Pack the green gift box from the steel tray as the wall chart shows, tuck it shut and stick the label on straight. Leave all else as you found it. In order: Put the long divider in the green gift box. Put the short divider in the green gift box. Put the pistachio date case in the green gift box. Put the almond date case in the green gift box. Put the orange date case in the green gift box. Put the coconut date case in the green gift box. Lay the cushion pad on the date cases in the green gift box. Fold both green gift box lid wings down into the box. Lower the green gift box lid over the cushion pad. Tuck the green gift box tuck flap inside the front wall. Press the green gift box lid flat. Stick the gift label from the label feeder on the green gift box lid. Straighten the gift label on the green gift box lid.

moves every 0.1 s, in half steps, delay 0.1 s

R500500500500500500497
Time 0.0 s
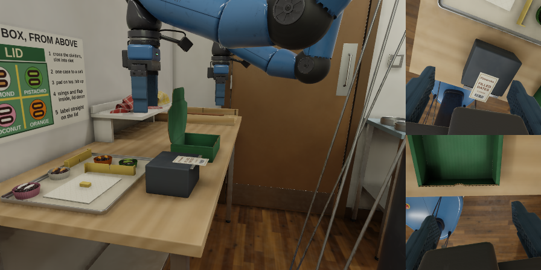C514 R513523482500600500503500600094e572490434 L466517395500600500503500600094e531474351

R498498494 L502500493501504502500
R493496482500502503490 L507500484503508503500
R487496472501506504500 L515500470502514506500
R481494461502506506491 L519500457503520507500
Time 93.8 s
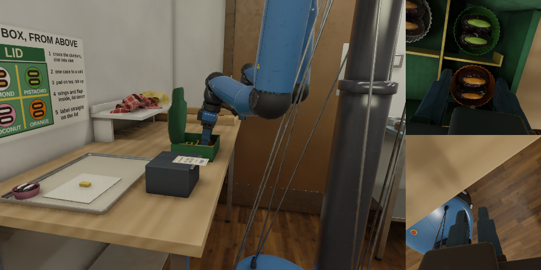C514 R548552562493600505559500581015e582510487 L502562488486597518518485597054e537510402

L502506499
L502506499
hold
hold
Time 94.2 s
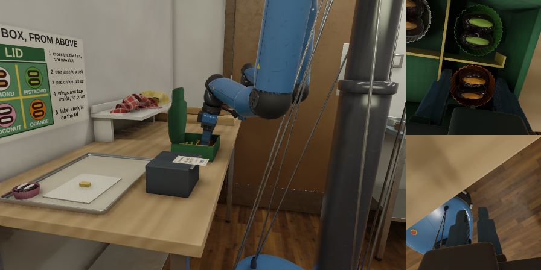C514 R548552562493600505559500581015e582510487 L502564488486597518518485597054e538510402

L500500500500500500504
hold
hold
L500498500
hold
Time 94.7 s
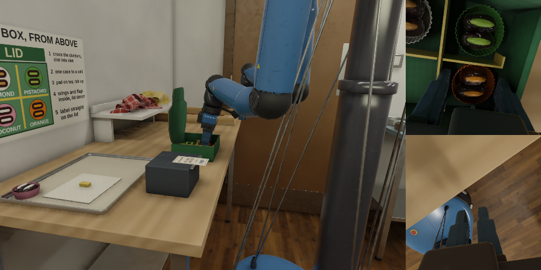C514 R548552562493600505559500581015e582510487 L502564488486597518518485597058e538510402

hold
hold
hold
L500486500
L500472500
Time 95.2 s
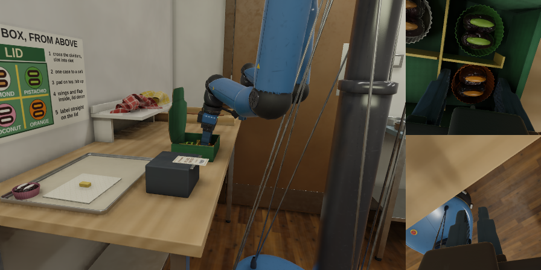C514 R548552562493600505559500581015e582510487 L502564488486597518518485597058e538510402

L499460498
L499454496
L497458487498500501500
L492468478496500501500
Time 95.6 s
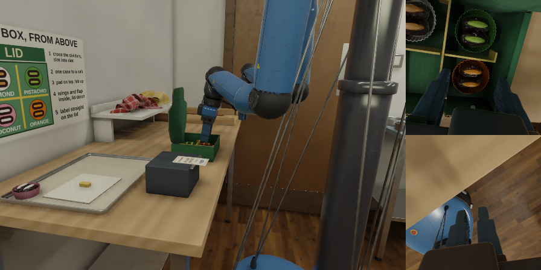C514 R548552562493600505559500581015e582510487 L502556487486597518518485597058e537510402

L487480472491500502500
L486488470488500502500
L491494482
L496498495
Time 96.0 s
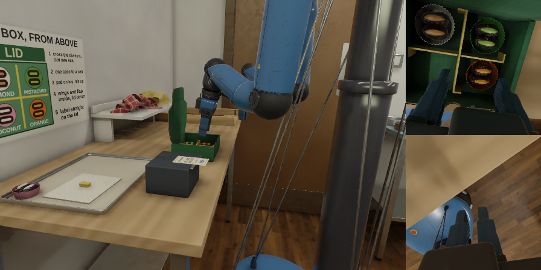C514 R548552562493600505559500581015e582510487 L499551481485598513518490598058e537510401

hold
hold
L497498487498500501500
L491496473496500501500
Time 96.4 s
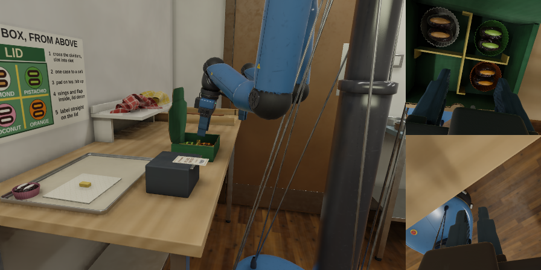C514 R548552562493600505559500581015e582510487 L499550480485598512518491598058e537510402

L489494460493500501500
L485490453493500501500
L480490444494500502500
L476492435493498503500
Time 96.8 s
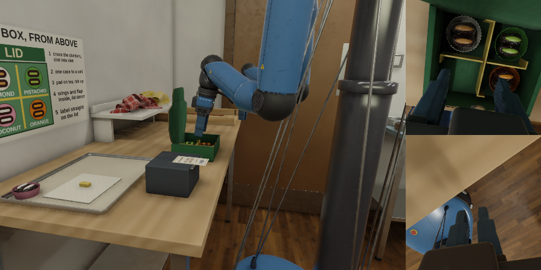C514 R548552562493600505559500581015e582510487 L496549471484599507519496598058e539510398

L473490425493498501500
L469488417496500501505
L468490413
L469492407498500501504
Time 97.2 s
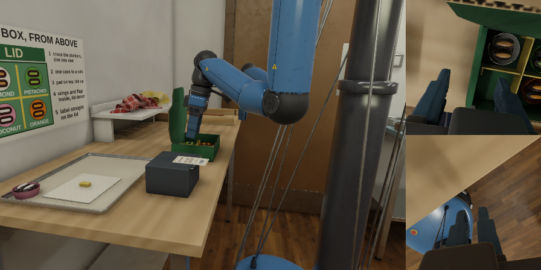C514 R548552562493600505559500581015e582510487 L489547454483599504518500598058e543510390

L466492410
L462494415
L454496424
L443498433
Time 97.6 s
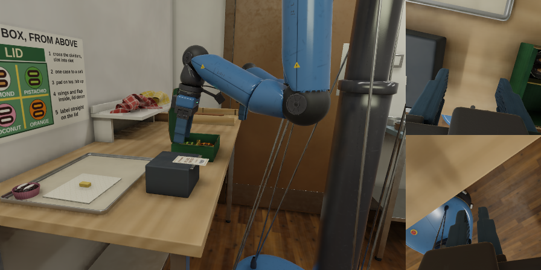C514 R548552562493600505559500581015e582510487 L481545434483599504518499598062e551509384

L434502437499500498500
L425502439499502498504
L418502443497502500500
L412504448499502498500
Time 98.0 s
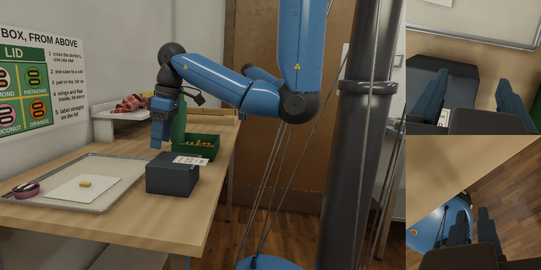C514 R548552562493600505559500581015e582510487 L467545420484599504519499598062e548510390

L410504452499502498500
L408504453499502498500
L410504455497500497500
L412506458497500497500
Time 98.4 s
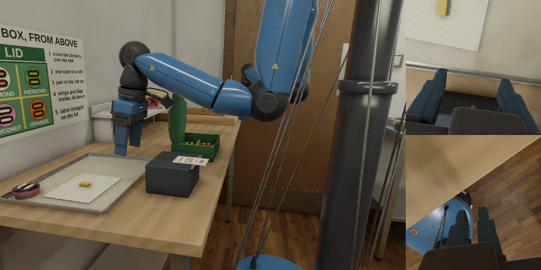C514 R548552562493600505559500581015e582510487 L447547409487599504520499598066e533510394

L413508459497500497500
L415512458498500494500
L413514459497500493500
L413516462498500494500
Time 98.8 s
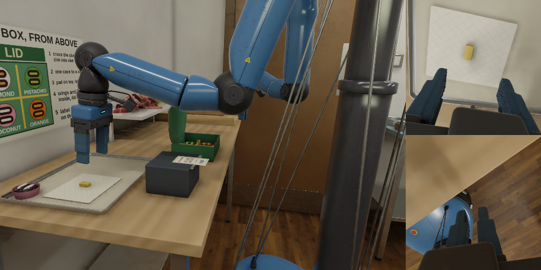C514 R548552562493600505559500581015e582510487 L428549400492600502521499598066e514506395

L414516467499500496500
L416516470
L424514476497500500500
L432516480
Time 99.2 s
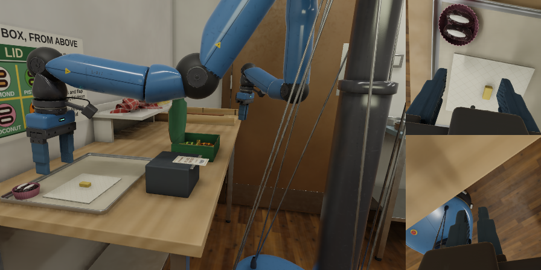C514 R548552562493600505559500581015e582510487 L410553393495600501521500598066e494498393

L442516485
L451514490
L461512496
L471508495
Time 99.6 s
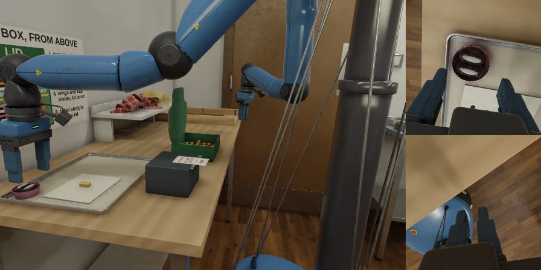C514 R548552562493600505559500581015e582510487 L398557389496600501521500598066e481487391

L485504497
L494500499
hold
hold
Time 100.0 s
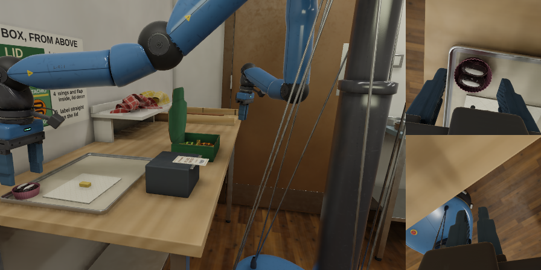C514 R548552562493600505559500581015e582510487 L395558389495600501521500598066e476483391

L501500502500500500496
L501504502
L501508502
L501508502500500500506
L501506502
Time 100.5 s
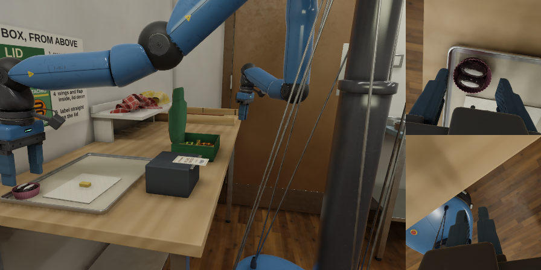C514 R548552562493600505559500581015e582510487 L395559389495600500521501598062e476483391

L501506502
L501508502
L503508500
L502508499
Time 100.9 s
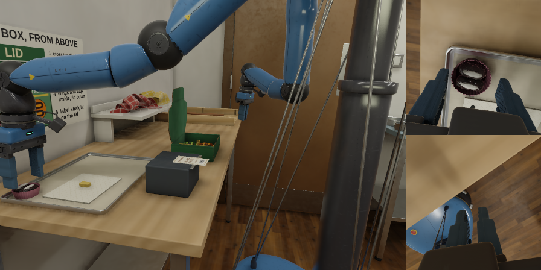C514 R548552562493600505559500581015e582510487 L395560389495600500521501598062e475483391

L500508500
L498508501
L500508500
L500508500
